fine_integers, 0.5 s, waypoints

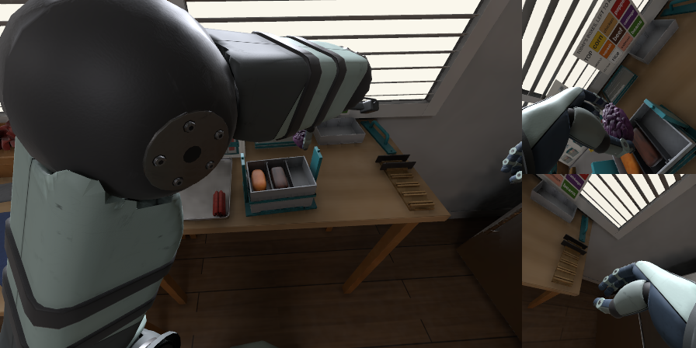R 544 -302 236, 0 0 -100, 99 -10 0, 12, tips 13 27 105, 20 52 105, 6 52 105, -8 34 55. L 556 87 213, -3 6 -100, -89 -45 0, 44, tips 13 -1 105, 12 -79 106, 5 -37 53, -8 -35 47. Base. Head 21 46. Camera 129 27 515, 65 25 -72, 35 -94 0
54394,-30178,23581,23304,21040,70,1235,1283,2685,10478,2037,5171,10547,554,5188,10526,-817,3361,5548,55574,8706,21257,-26470,16298,864,4445,1253,-123,10465,1220,-7917,10578,523,-3738,5298,-831,-3537,4701,0,0,0,3620,7993

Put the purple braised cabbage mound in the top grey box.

54380,-30162,23590,23259,21072,13,1196,1300,2691,10480,2036,5177,10546,553,5122,10529,-815,3361,5558,55635,7926,12229,-26745,15867,890,2900,1348,-1349,10553,1324,-6747,10671,522,-3689,5361,-828,-3398,4822,15,-6,-4,3604,7998
